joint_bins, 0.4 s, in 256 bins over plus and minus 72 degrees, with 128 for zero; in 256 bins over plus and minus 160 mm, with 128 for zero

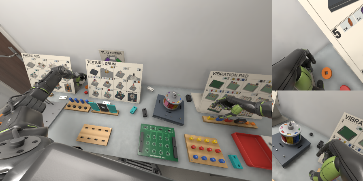R joints 10 57 7 106 83 -77 4, 437 -343 174, -10 36 -93, 96 28 0, 28, tips 15 17 124, 15 77 125, 6 43 74, -10 40 66, -21 39 59. L joints 44 60 -35 49 79 -50 -22, 539 601 61, -1 -1 -100, -100 -7 1, 31, tips 15 -15 107, 16 -78 108, 6 -44 74, -10 -40 66, -21 -39 59. Torso joints 443. Base. Camera 98 20 610, 64 16 -75, 25 -97 0

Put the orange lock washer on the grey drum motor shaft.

128 128 128 128 128 128 128 74 128 128 128 128 128 128 128 128 128 128 128 128 128 128 128 129 125 128 123 127 130 126 82 128 128 128 128 128 128 128 128 128 128 128 128 128 128 128 128 128 128 128
